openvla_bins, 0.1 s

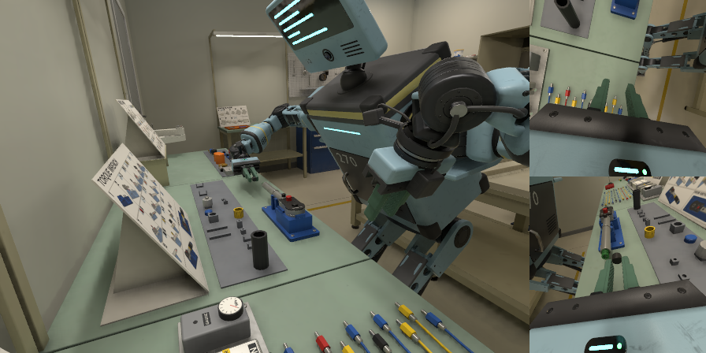R -46 6 1037, 34 53 -78, -94 14 -31, 16. L 197 57 454, -11 73 67, 94 -15 31, 30. Base. Camera 368, -6 -96 -28

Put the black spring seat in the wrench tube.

134 131 129 125 129 127 32 128 128 128 128 128 128 70 128 128 128
